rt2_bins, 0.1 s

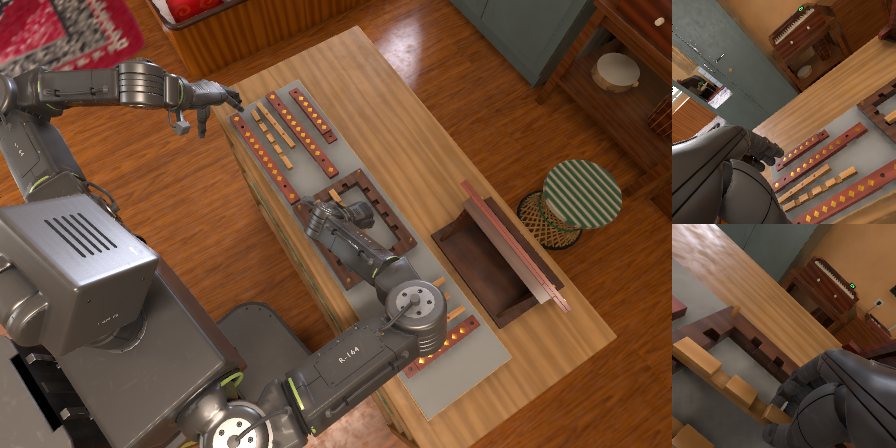R 508 5 59, 2 3 -100, 99 -14 1, 11, tips 13 26 105, 18 50 104, 4 50 103, -8 34 56, -18 33 50. L 388 300 293, 0 0 -100, -100 0 0, 81, tips 13 10 103, 18 -89 104, 3 -90 105, -11 -90 102, -24 -88 86. Base. Camera 215 -252 1041, 24 27 -93, 74 -68 -1

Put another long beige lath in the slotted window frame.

0 127 128 127 128 128 128 255 128 128 128 128 128 128 128 128 128 128 128 128 128 128 128 128 128 128 128 128 128 0 128 128 128 128 128 128 128 128 128 128 128 128 128 128 128 128 128 128
